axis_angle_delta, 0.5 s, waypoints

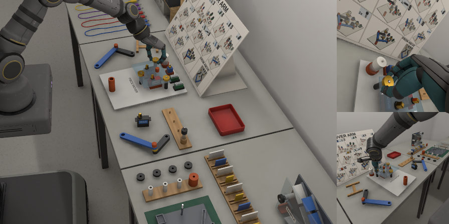R 567 177 63, 0 -1 -100, 90 -44 0, 19, tips 13 20 104, 19 52 105, 3 50 105. Camera 353 -1159 1134, 14 69 -71, 99 -16 4

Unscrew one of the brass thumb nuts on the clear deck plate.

position: -0.2 0.1 -0.2; rotation: 0.00 0.01 1.00 52.4; gripper: 0.3; thumb: 0.0 1.3 -0.3; index: -0.1 -1.1 -0.4; middle: 0.0 -0.4 -0.2
